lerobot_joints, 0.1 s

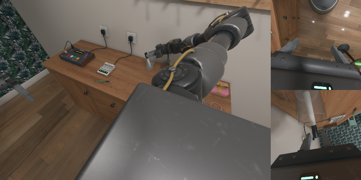R joints 66 112 -114 87 16 24 89, 325 -774 134, 85 0 -53, 1 100 1, 34. L joints 147 -11 -132 96 -28 51 -155, 457 -35 340, 0 0 -100, 0 100 0, 110. Torso joints 721. Camera 86 -69 611, 28 -56 -78, -89 -45 0
{"right_j1.pos": 65.8, "right_j2.pos": 111.6, "right_j3.pos": -113.8, "right_j4.pos": 86.8, "right_j5.pos": 16.2, "right_j6.pos": 24.5, "right_j7.pos": 88.6, "right_grip.pos": 31, "left_j1.pos": 147.5, "left_j2.pos": -11.1, "left_j3.pos": -131.7, "left_j4.pos": 95.9, "left_j5.pos": -27.6, "left_j6.pos": 50.8, "left_j7.pos": -155.1, "left_grip.pos": 100, "t1.pos": 720.8}

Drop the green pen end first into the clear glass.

{"right_j1.pos": 62.7, "right_j2.pos": 117.3, "right_j3.pos": -108.6, "right_j4.pos": 90.1, "right_j5.pos": 13.7, "right_j6.pos": 27.1, "right_j7.pos": 88.3, "right_grip.pos": 31, "left_j1.pos": 147.5, "left_j2.pos": -11.1, "left_j3.pos": -131.7, "left_j4.pos": 95.9, "left_j5.pos": -27.6, "left_j6.pos": 50.8, "left_j7.pos": -155.1, "left_grip.pos": 100, "t1.pos": 720.8}
